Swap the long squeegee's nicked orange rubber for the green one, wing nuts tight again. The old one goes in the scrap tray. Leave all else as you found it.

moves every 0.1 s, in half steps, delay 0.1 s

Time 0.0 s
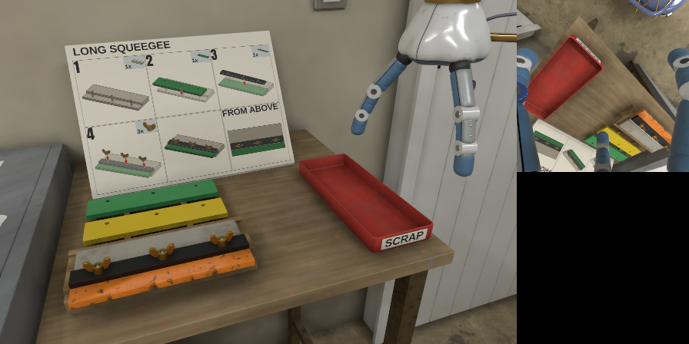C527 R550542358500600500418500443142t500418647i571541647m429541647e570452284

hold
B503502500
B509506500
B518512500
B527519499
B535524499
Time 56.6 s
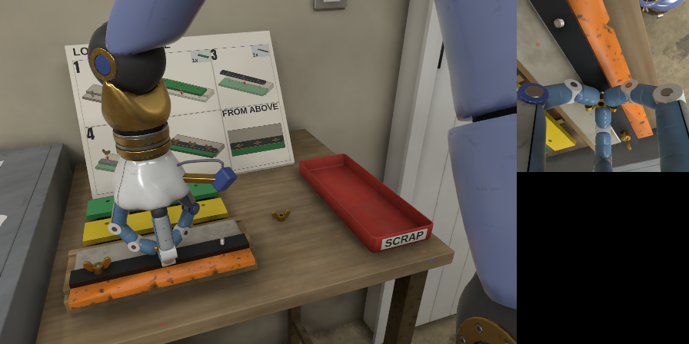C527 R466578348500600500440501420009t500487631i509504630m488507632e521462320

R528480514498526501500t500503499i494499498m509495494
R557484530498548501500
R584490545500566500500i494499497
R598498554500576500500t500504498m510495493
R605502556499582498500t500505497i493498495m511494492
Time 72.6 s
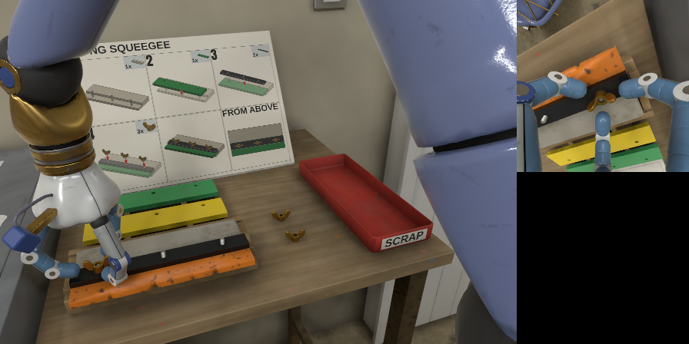C527 R447579343500600500429500570039t500473633i523514632m476514632e504466316

R500500500500616500500
R501500502500616500500
R501500502500616500500
R500500500500616500500e486498481
R500500500502616499500
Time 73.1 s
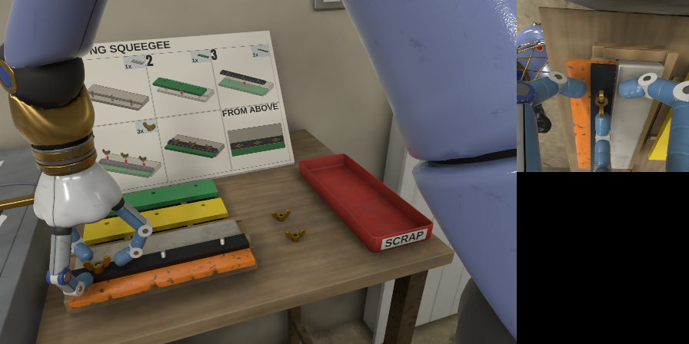C527 R447579343500600499535501594039t500473633i523514632m476514632e499464309

R501500502502616499500
R501500502500614500500
R501500502500614500500
R503500500500616500500
R502500499500612500500t500502500i498499500m502499500
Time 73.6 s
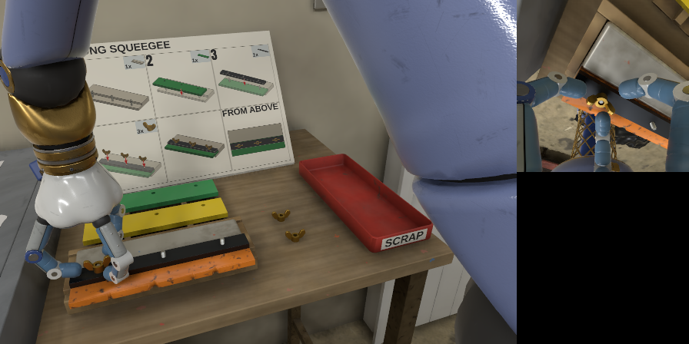C527 R448580343500600500599500516039t500473633i523514632m476514632e494464303

R502500499500578500500t500508500i493496500m507496500
R502500499502540499500t500512500i490494500m510494500
R500500500502514499500t500511500i490494500m510494500
R500498500500504500500t500509500i494496500m509495500
Rt500501500i496498500m504498500
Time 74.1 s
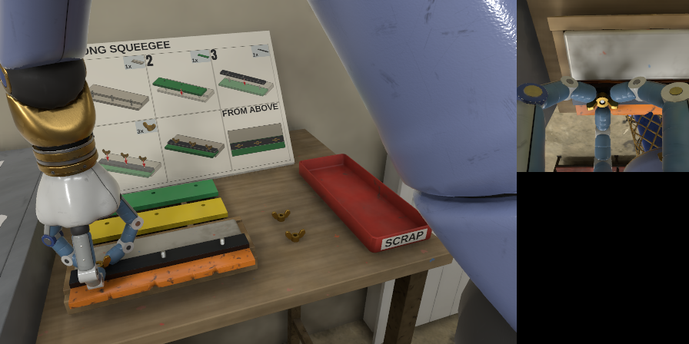C527 R448580343500600500597500477017t500484633i514508633m486508633e492464300

Rt500502500i500501500m500500499
R500500500500492500500t500499499i497499499m503498498
R500500500500452500500t500502498i494497496m506497496
R500500500500410500500t500503497i493496495m508496495
R498500501500388500500m508496495e520498527
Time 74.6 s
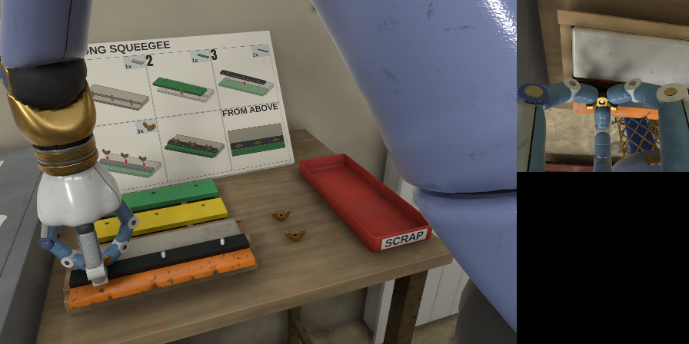C527 R448580343500600500600500510011t500486632i511505631m488507632e494464302

R497498500500384500500t500504497i495498496
R499498498500384500500t500504497i494497496m509495494
R498498497500384500500
R498498497500382500500t500504497
R499498498498384501500
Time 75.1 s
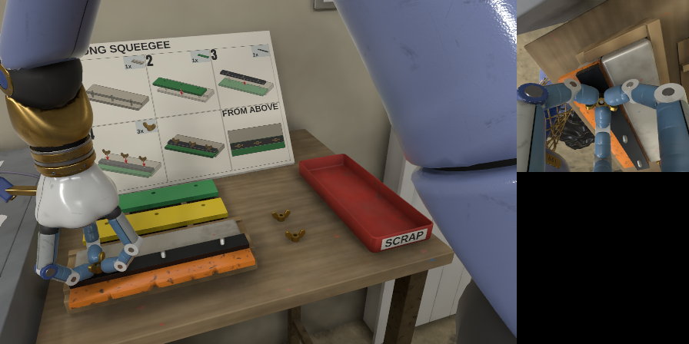C527 R447580343500600500541500591010t500486631i510505631m488507632e498464308

R499498498498384501500
R502498499500384500500
R502498499500384500500e523504528
R502498499500384500500
R502498499498384501500
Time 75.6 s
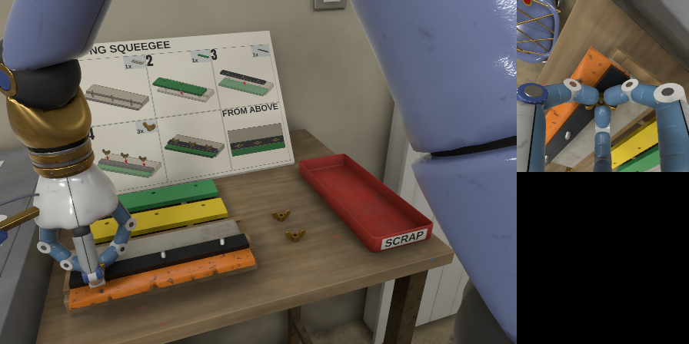C527 R447580343500600500449500586010t500486631i510504631m488507632e502465313

R502500499500384500500
R502500499500382500500
R503498500500384500500
R503498500499384498500
R504500499499386498500
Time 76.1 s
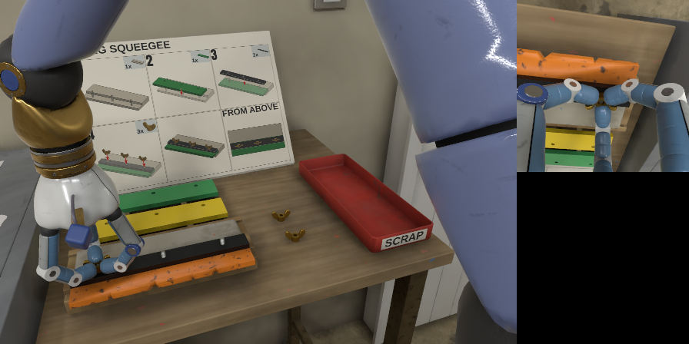C527 R447580342500600500400500499009t500486631i510504631m488507632e507467320

R503500500500384500500e526516535
R503500500500384500500
R502498503500384500500
R501500502499384498500
R501500502500384500500
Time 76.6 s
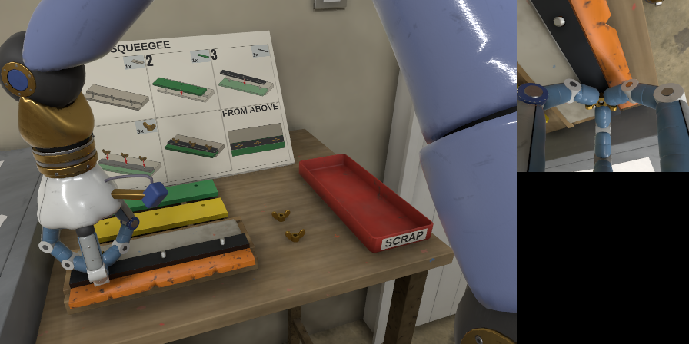C527 R447580342500600500452501412009t500487631i510504631m488507632e513471328

R500500503500384500500
R500500503500382500500
R500500503500390500500t500503499i495499497m506496496e522532536
R500500503500424500500t500501500i498500499m502498499
R500500503500460500500t500499500i501500500m499500500
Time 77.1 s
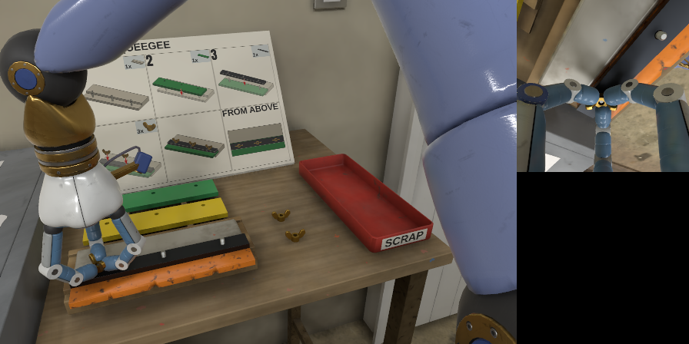C527 R448579343500600500552500415010t500487631i510505631m488507632e519479338

Rt500498500i502500500m499500500
R500500500500504500500t500497500i502501500m499501500
R499500498500546500500t500497500i503501500m499501500
R499500498500590500500t500493500i506504500m495503499
R499500498500612500500t500488501i512507501m489506499
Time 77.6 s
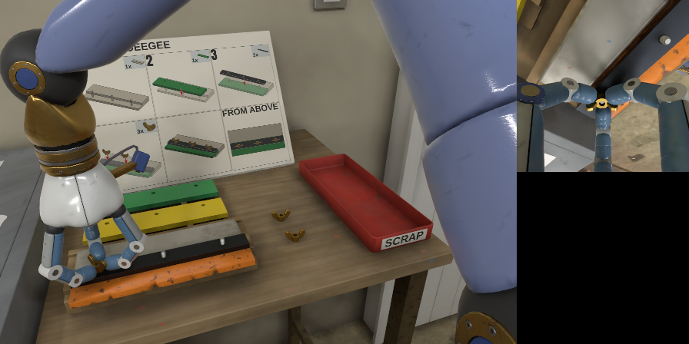C527 R448580343500600501538501408015t500483631i512505631m486509633e519478337

R500500497500616500500t500491501i512510502m491505500
R499500496500616500500t500494501i511510502
R498498497500616500500i507507501
R497498500500616500500i501501500e481484474
R500498500500616500500i498498500
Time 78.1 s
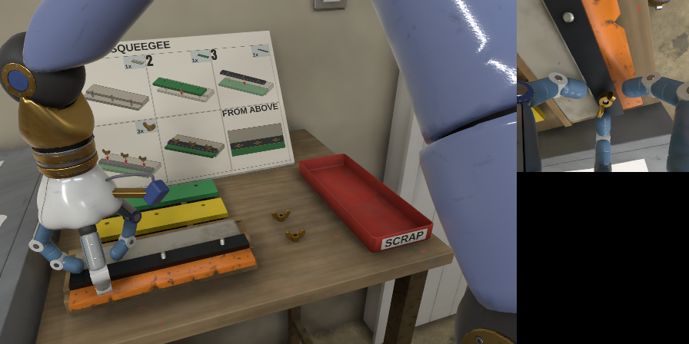C527 R447580342500600501439501421041t500473632i527516633m477514632e513471328

R500500500500618500500
R500500500500616500500
R498500501500616500500
R500498503500616500500
R500498500500616500500
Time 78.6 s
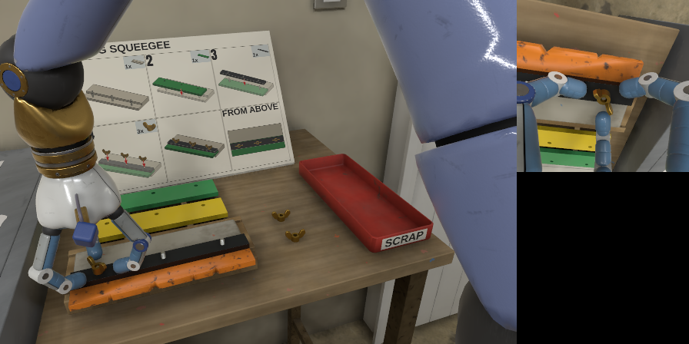C527 R447580343501600500401501514039t500473632i524514632m476514632e508467321

R500498500500616500500
R500500500500614500500
R500500500500616500500
R502500499500616500500
R502498499501616502500
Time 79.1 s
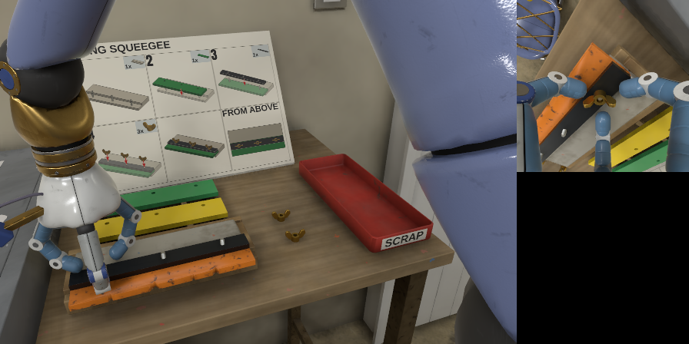C527 R448580343500600499473501596039t500473632i524514632m476514632e501465312

R502500499501616502500e489496478
R502500499500616500500
R502500499500616500500
R500498497500616500500
R500498497500616500500
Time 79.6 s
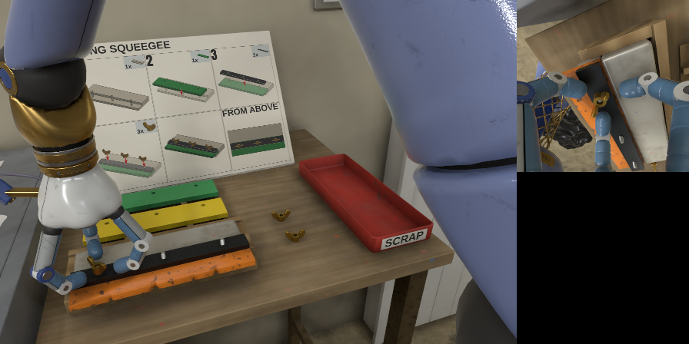C527 R448580342499600500563500578039t500473632i524514632m476514632e498464308

R500498500500616500500
R497500500500616500500
R497500500500610500500t500502500i498499500m502499500
R497500500500578500500t500508500i493496500m507496500
R500498500500542500500t500511500i490494500m510494500
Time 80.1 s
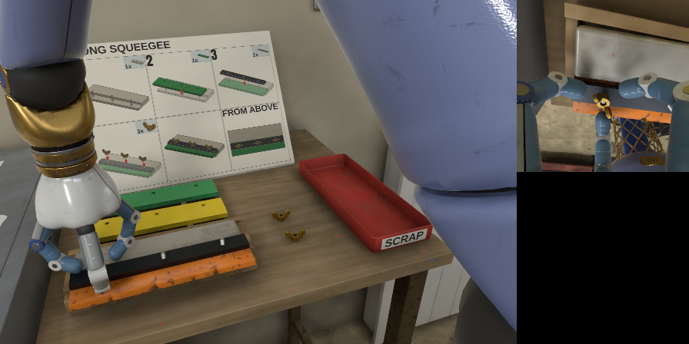C527 R447579342499600500599501484035t500475632i522513633m478513632e493464301

Rt500511500i490494500m510494500
R500500500502504499500t500509500i491495500m509495500
Rt500495500i495498500m504497500
Rt500498499i499500499m501499499
R503500500500492500500t500501497i496498496m504497496
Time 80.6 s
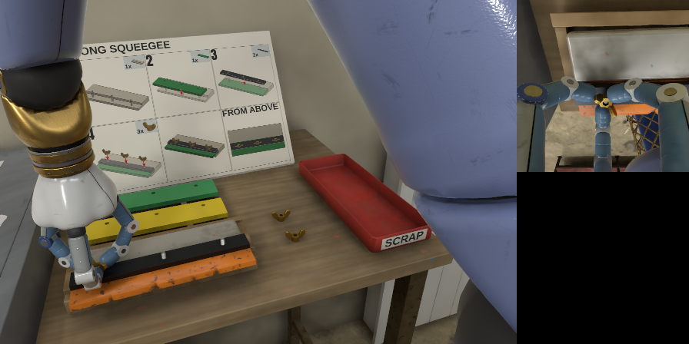C527 R447579342500600501597500477017t500480633i512507633m487507633e492464300

R503500500499450498500t500506496i493496494m508496493
R502500499499404498500t500506496i492496494m509496493
R503500500498382501500t500505497m509496494e524496529
R503498500498376501500t500504498i491496494m509497494
R503498500500378500500i490495493m511498494
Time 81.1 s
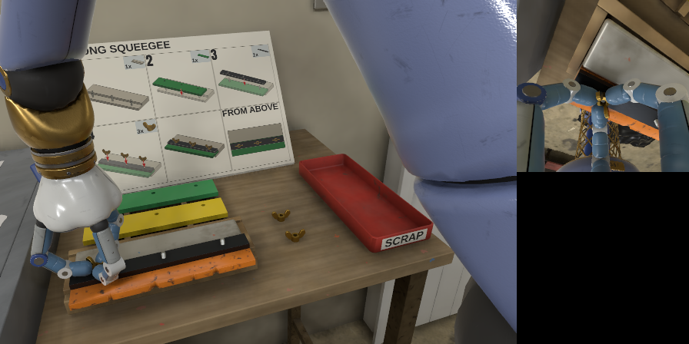C527 R448580342500600500590500543010t500486629i511506631m488503630e495464303

R501498502500378500500
R501498502498376501500
R502498503498376501500
R502498503500376500500
R501498504500378500500m510500494e521506532
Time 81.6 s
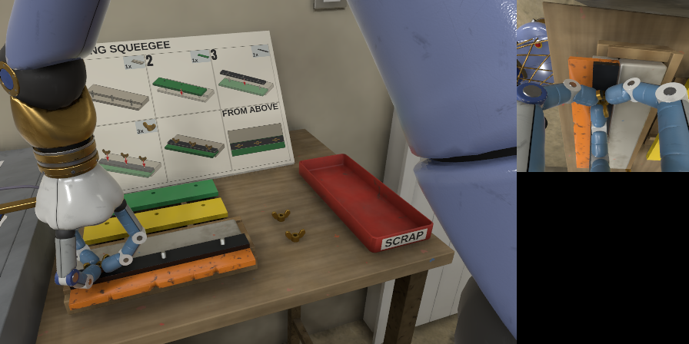C527 R448580342500600500501500600009t500487629i512505631m488501630e500464310

R501500504500378500500
R501500504499378498500m510501494
R501500502499378498500
R500500503500378500500
R500500503500376500500
